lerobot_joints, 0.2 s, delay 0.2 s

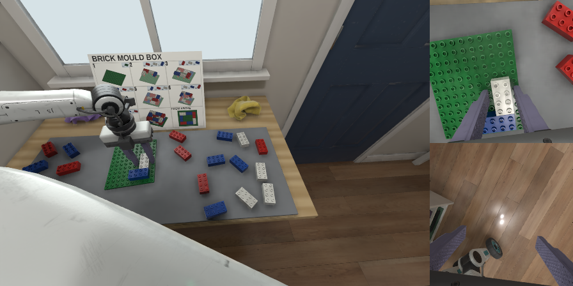R joints 88 108 -91 120 -91 87 -123, 271 -500 121, 0 0 -100, -71 -71 0, 128. L joints 73 83 -92 119 -101 75 70, 345 385 31, 0 0 -100, 53 -85 0, 45. Torso joints 347. Base. Head 22 51. Camera 140 29 530, 58 24 -78, 38 -93 0
{"right_j1.pos": 87.7, "right_j2.pos": 108.0, "right_j3.pos": -90.6, "right_j4.pos": 120.0, "right_j5.pos": -90.9, "right_j6.pos": 87.1, "right_j7.pos": -123.1, "right_grip.pos": 100, "left_j1.pos": 72.9, "left_j2.pos": 82.6, "left_j3.pos": -92.1, "left_j4.pos": 118.8, "left_j5.pos": -101.4, "left_j6.pos": 74.6, "left_j7.pos": 69.8, "left_grip.pos": 35, "t1.pos": 347.1, "forward.pos": 0.0, "left.pos": 0.0, "turn_left.pos": 0.0, "pan.pos": 22.0, "tilt.pos": 51.0}

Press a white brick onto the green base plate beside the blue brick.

{"right_j1.pos": 87.7, "right_j2.pos": 108.0, "right_j3.pos": -90.7, "right_j4.pos": 120.0, "right_j5.pos": -90.9, "right_j6.pos": 87.0, "right_j7.pos": -123.1, "right_grip.pos": 100, "left_j1.pos": 74.7, "left_j2.pos": 83.4, "left_j3.pos": -90.0, "left_j4.pos": 120.2, "left_j5.pos": -99.3, "left_j6.pos": 78.0, "left_j7.pos": 69.8, "left_grip.pos": 36, "t1.pos": 347.3, "forward.pos": -0.1, "left.pos": 0.0, "turn_left.pos": 0.0, "pan.pos": 21.9, "tilt.pos": 51.0}
